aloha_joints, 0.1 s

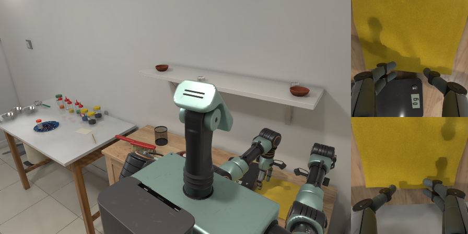R joints 58 -12 50 -7 -107 2, 662 -126 50, 0 0 -100, 99 11 0, 55, tips 0 -36 146, 12 35 146, -12 36 147. L joints 56 -18 51 -10 -108 17, 647 74 51, 0 0 -100, -99 -10 0, 56, tips 0 37 145, 12 -35 147, -12 -35 147. Torso joints 612. Base. Camera -309 -274 834, 66 62 -43, 67 -74 -2
[0.980, -0.307, 0.896, -0.179, -1.886, 0.303, 0.44, 0.000, 0.037, 0.145, 0.012, -0.035, 0.147, -0.012, -0.035, 0.147, 1.006, -0.206, 0.868, -0.115, -1.874, 0.032, 0.43, 0.000, -0.036, 0.146, 0.012, 0.035, 0.146, -0.012, 0.036, 0.147, 0.612, 0.000, 0.000, 0.000]

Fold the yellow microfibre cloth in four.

[0.973, -0.305, 0.894, -0.180, -1.876, 0.302, 0.44, 0.000, 0.037, 0.145, 0.012, -0.036, 0.147, -0.012, -0.036, 0.147, 1.001, -0.207, 0.861, -0.116, -1.862, 0.033, 0.44, 0.000, -0.037, 0.146, 0.012, 0.036, 0.146, -0.012, 0.036, 0.147, 0.612, 0.000, 0.000, 0.000]
